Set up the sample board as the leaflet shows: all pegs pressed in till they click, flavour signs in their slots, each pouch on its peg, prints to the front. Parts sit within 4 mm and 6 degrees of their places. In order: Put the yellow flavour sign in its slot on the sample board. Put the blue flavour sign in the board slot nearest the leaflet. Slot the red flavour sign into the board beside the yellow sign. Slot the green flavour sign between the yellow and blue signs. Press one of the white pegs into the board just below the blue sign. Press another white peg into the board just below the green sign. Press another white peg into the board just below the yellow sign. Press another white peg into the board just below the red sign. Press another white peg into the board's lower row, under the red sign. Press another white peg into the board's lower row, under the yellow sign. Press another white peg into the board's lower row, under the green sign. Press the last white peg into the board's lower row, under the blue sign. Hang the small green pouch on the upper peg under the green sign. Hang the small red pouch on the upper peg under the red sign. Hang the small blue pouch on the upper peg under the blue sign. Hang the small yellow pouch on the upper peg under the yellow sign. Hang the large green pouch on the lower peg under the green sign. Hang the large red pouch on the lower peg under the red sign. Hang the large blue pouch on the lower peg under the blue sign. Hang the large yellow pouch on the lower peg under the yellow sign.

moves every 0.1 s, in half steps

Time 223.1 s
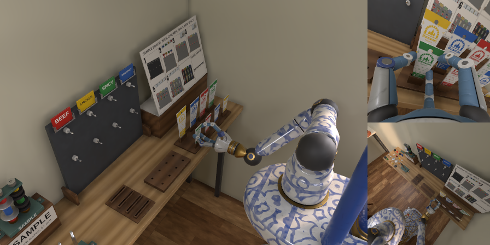C541 R514752521416496554554511584044t500465646i523515645m477515646e628701494

R501490498i499495499m501496499
R500484500
R500480500
R500478500
R501476498
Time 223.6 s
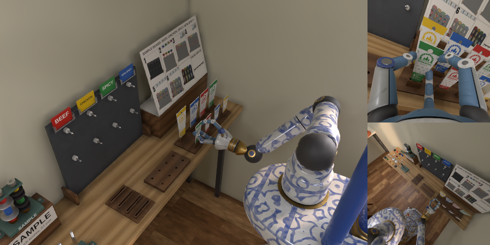C541 R514747521416497554554511584044t500465646i523515645m477515646e629698495

R501474498i497496499m504496499
R501474498
R500478500
hold
R500496500
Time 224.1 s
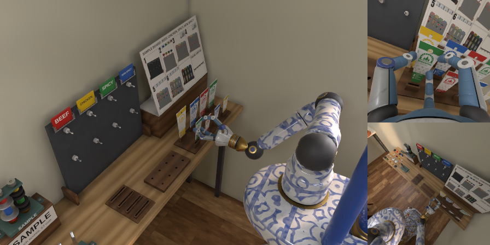C541 R514742520416497554554511584043t500465646i523515645m478515646e630694495

hold
hold
R497490497
R492480493499498497500
R487466489497498495500
R482454484497498495500
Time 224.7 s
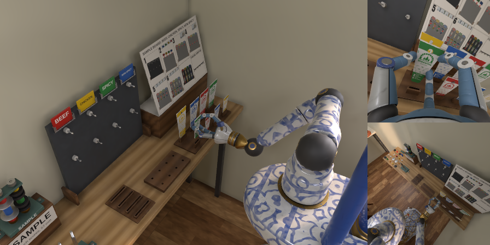C541 R512737519416499554553511584043t500465646i523515645m478515646e630690496

R474448477497498495500
R467446473497498495500
R460454467
R454462460
R451466457
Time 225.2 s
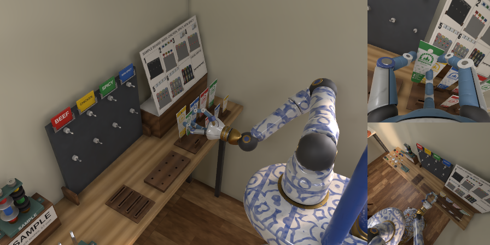C541 R502725510415502553553511584043t500465646i523515645m478515646e623682500

R448466459
R447468460
R445468462
R442468465
R438470470
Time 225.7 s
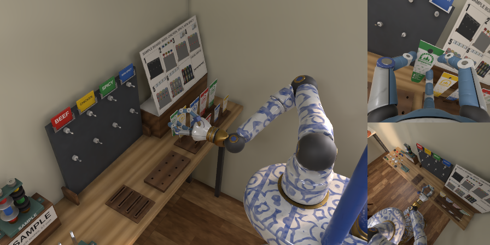C541 R488717500415502553553511584043t500465646i522515645m478515646e607682504

R436476476
R435480482
R431480487
R430482490
R429482492
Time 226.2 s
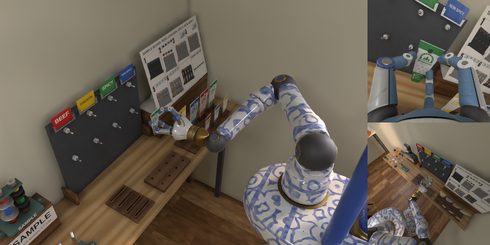C541 R469711496415502553553511584043t500465646i522515645m478515646e588682505

R429482492
R429484492e440502492
R428484494
R431484499
R434486504
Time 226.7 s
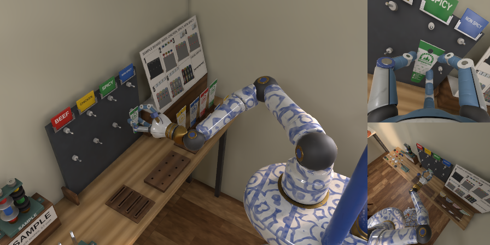C541 R451707495415502553553511584043t500465646i522515645m478515646e571681502

R441490515
R449494522
R464498522
R478498518
R488500511
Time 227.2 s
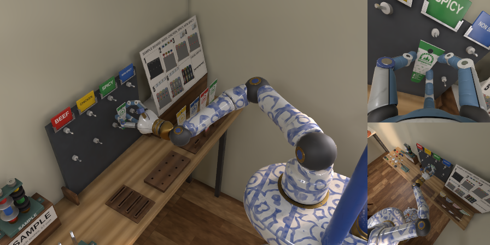C541 R440706499415502553553511584042t500465646i522515645m478514646e563681500

hold
R500500500
hold
R502498501
R499496502
R497492501
R497490501
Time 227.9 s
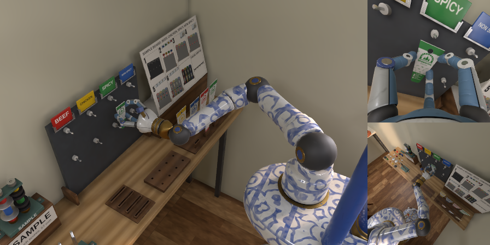C541 R439705499415502553553511584042t500465646i522515645m478514646e563680500

R499488502e503498503
R499488504i498495499m501496499
R497488503
R497488503
R497490501
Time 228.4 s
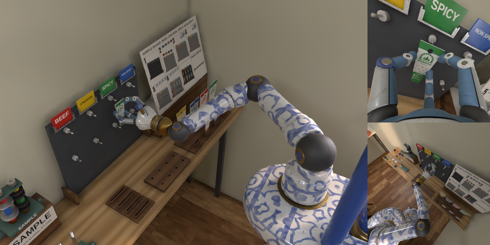C541 R439703500415502553553511584042t500465646i522515645m478514646e563679500

R497488501
R497488501
R497490503
R494494505
R492496506
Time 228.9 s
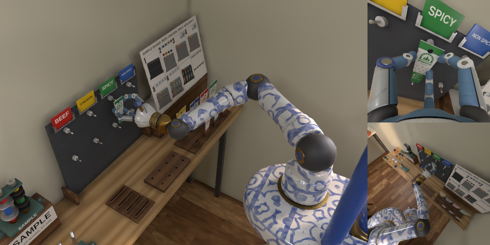C541 R438700501415502553553511584042t500465646i522515645m478514646e563677499

R492498506
R491500508
R491500508
R492500506
R490500505
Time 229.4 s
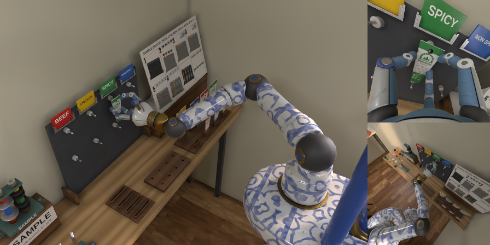C541 R435700503415502553553511584042t500465646i522515645m478514646e561677499

R490500505
R492500506501498498500
R494502505
R494504505500500500500
hold
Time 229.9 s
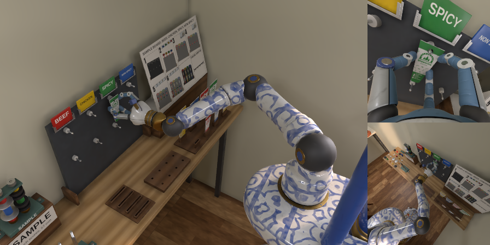C541 R433701504415502552552510585042t500465646i522515645m478514646e560677498

Ri499494499
hold
hold
Rt500505499i499496499m501497499
Rt500502500i499499500m500499500
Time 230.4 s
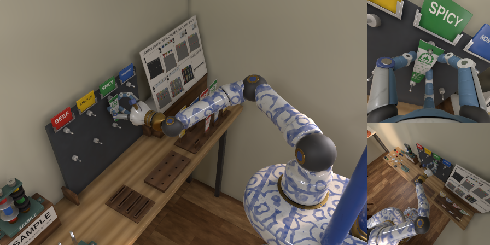C541 R433701504415502552552510585043t500464646i523514645m479514646e560677498

Rt500499500i500501500m499500500
Rt500499500i501501500m498501500
Rt500498500i502501500m498501500
Rt500498500i503501500m497501500
Rt500495499i507503500m493504500
Rt500490500i514506501m486507501
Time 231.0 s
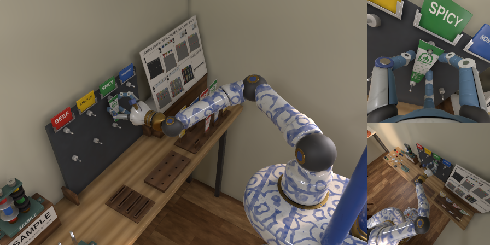C541 R433701504415502552552510585050t500460647i526517646m475516646e560677498

Rt500492500m487507501
Rt500497500
Rt500501500i505502500m495502500
hold
hold
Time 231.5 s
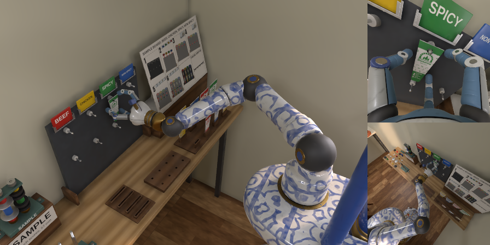C541 R433701504415502552552510585074t500455646i539522647m461523647e560677498

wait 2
R505500497
R511500493
R518498489
R526498485
R531500480
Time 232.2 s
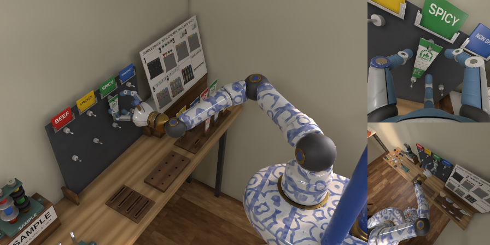C541 R436701502415502552552510585074t500455646i539522647m461523647e562677499

R532500479e518504508
R529500480
R524500484
R514502490
hold
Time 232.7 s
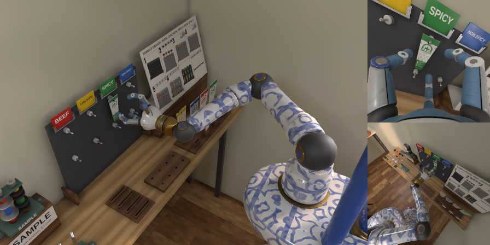C541 R443701498415502552552510585074t500455646i539522647m461523647e566677501

hold
hold
R515500500
R529502501
R547502502501502503500
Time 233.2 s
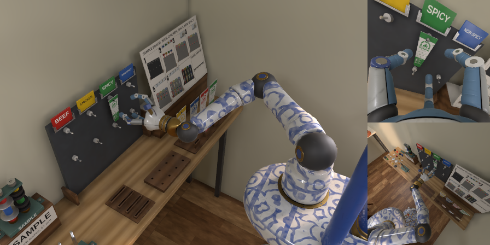C541 R448701497415502552552510585074t500455646i539522647m461523647e569677502

R560502502
R574504504503500505500
R584504507503500505500
R588506507503502505500e579510510
R590508507
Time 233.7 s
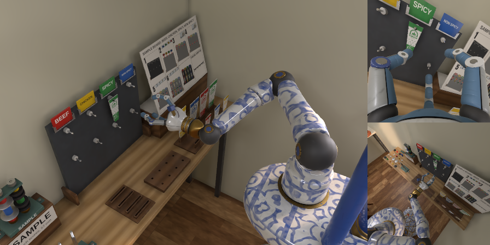C541 R466702499415498553553511584074t500455646i539522647m461523647e586677505

R589510511503502503500
R587514517503502503500
R584520520
R581524523
R580526527
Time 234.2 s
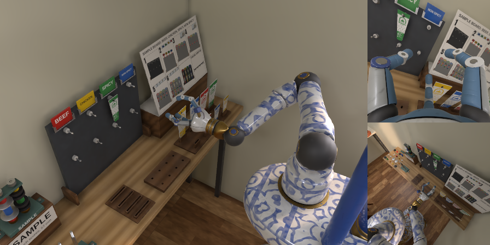C541 R491707504416496554553511584074t500455646i539522647m461523647e608678504

R581528530e596508476
R580528532
R578528531t500501500i499500500m501499500
R576530532
R576534532
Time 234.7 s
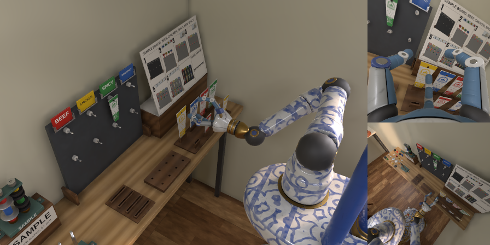C541 R512715512416496554553510584073t500456647i539522647m462522647e632679496

R571540533
R564546535
R555554538
R551560539
R545564537
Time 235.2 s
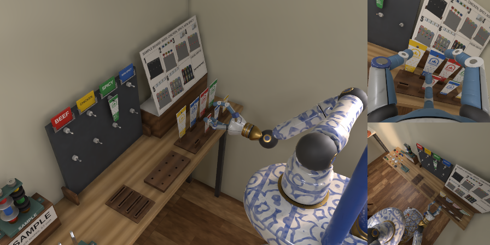C541 R527729522416496554553510584072t500456647i538522647m462522647e646683487

R542566538
R540566540
R539568537i499499500m501499500
R524566531m501500500
R509560524m500500499
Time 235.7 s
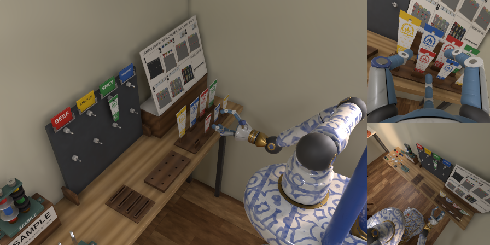C541 R536746531416496553553510584071t500456647i538522647m463522647e647692485

R499548516m499500500
R495534509m499500500
R495518503
hold
hold
hold
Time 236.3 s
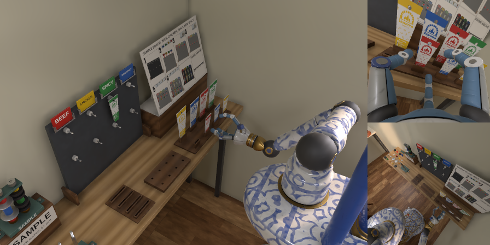C541 R535752533416496554553510584072t500456647i538522647m462522647e643697486

R497498501
R494498505
R491500508
R489500507499500502500
R489498507
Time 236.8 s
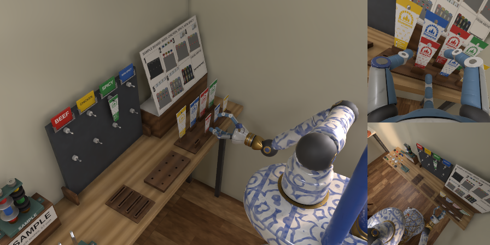C541 R533752534416496554553511584072t500456647i538522647m462522647e642697487

R490498505e498510499
R492500506500502500500
R492500506
R491498508
R489498507
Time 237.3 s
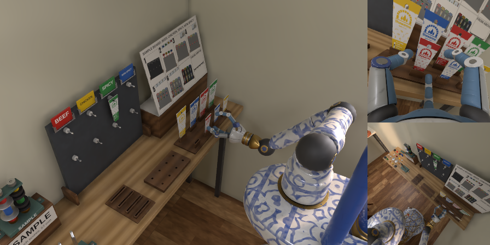C541 R531752536416495554554511584072t500456647i538522647m462522647e641699487

R490498505
R490500505
R492500506
R491500508
R491500508
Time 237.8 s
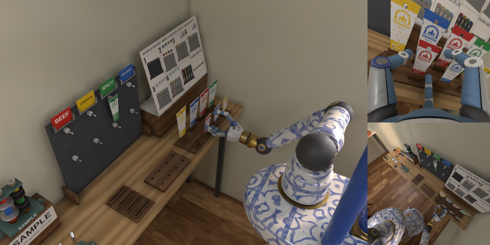C541 R528752538416495554554511584072t500456647i538522647m462522647e639700489

R490500505
R490500505
R490500505
R492498504
hold
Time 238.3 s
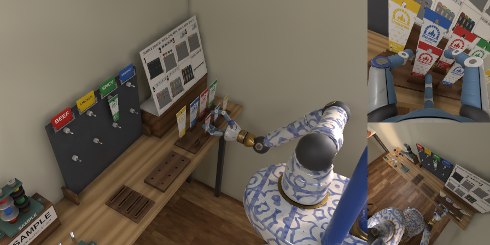C541 R526752539416495554554511584072t500456647i538522647m462522647e637700490

hold
R500500500
hold
Rt500501500i499499500m501500500
Rt500504499i495497499m506497499
R498500499t500502500i498499500m502499500
Rt500502500i497499500m502499500
Rt500505500i494496499m506497499
Rt500501500i498499500m502499500
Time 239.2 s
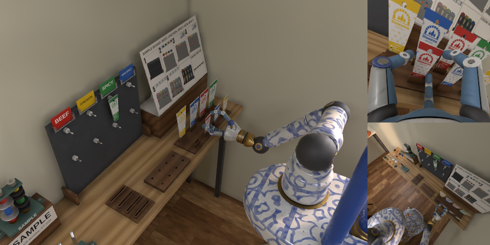C541 R526752539416495554554511584064t500459646i534520646m465520646e637700490

Rt500505499i494496499m507496499
Rt500503501i498499501m502499501
Rt500504501i497498501m503498501
Rt500498501i500500501m503498501
Ri501500500m504497500
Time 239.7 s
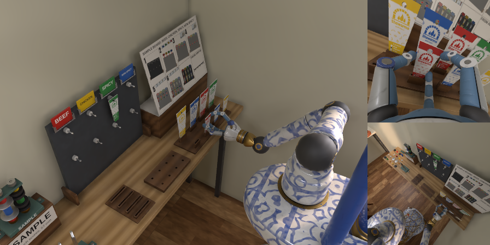C541 R526752539416495554554511584054t500463647i530517647m470517647e637700490

Rm505497500
Rm505497500
Rm504497500
Rm505497500
Rm505497500
